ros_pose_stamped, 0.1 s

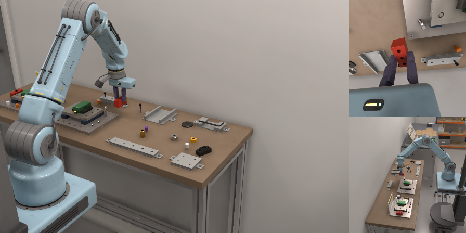R 597 115 93, 0 0 -100, -6 100 0, 23. Base. Camera -611 -850 743, 78 45 -43, 50 -87 0
pose: {position: {x: 0.5974, y: 0.1148, z: 0.0930}, orientation: {x: 0.029, y: -1.000, z: -0.001, w: 0.001}}
gripper: {position: 0.0228}
base: {forward: 0.0000, left: 0.0000, turn_left: 0.000}

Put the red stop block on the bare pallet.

pose: {position: {x: 0.5890, y: 0.1449, z: 0.1100}, orientation: {x: 0.024, y: -1.000, z: -0.001, w: 0.001}}
gripper: {position: 0.0000}
